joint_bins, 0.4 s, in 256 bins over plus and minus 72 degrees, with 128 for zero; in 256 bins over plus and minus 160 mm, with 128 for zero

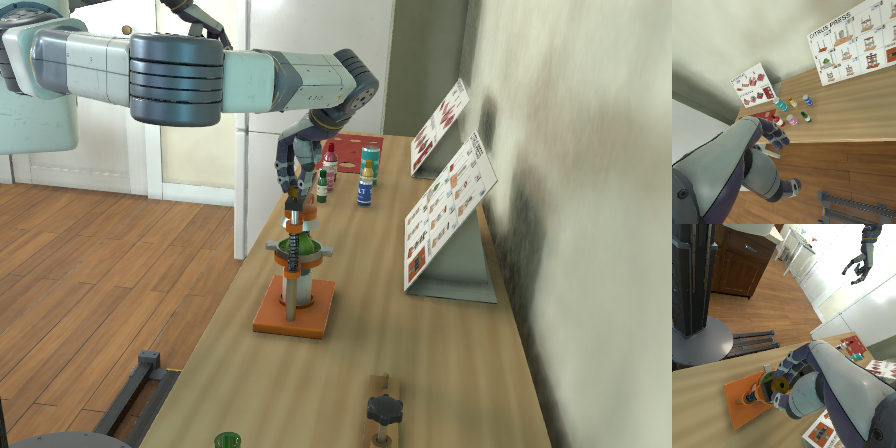R joints 102 71 -107 103 128 -72 -75, 445 -294 276, -1 0 -100, -15 99 0, 18, tips 14 29 124, 24 61 125, 5 62 125, -10 43 55, -22 42 51. L joints 101 81 -83 127 75 -77 47, 471 329 383, 0 0 -100, -100 0 0, 52, tips 15 -13 124, 24 -80 125, 7 -80 125, -10 -40 66, -21 -39 60. Torso joints 764. Base. Camera 34 -1243 636, 43 82 -38, 90 -44 7

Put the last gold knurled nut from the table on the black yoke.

130 145 128 155 82 158 218 8 128 128 128 128 128 128 128 128 128 128 128 128 128 128 128 128 128 128 128 128 128 128 140 128 128 128 128 128 128 128 128 128 128 128 128 128 128 128 128 128 128 128
